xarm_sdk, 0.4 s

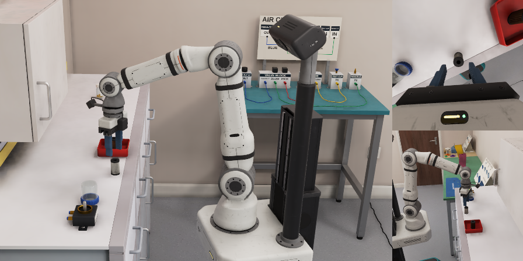R 440 -164 91, 0 0 -100, -60 -80 0, 52. Camera 611 1516 825, -24 -90 -37, -97 25 3
arm.set_servo_cartesian([440.4, -163.7, 91.1, -179.9, -0.2, -36.6])
arm.set_gripper_position(405)

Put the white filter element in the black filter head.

arm.set_servo_cartesian([440.0, -164.2, 85.8, -179.9, -0.2, -36.6])
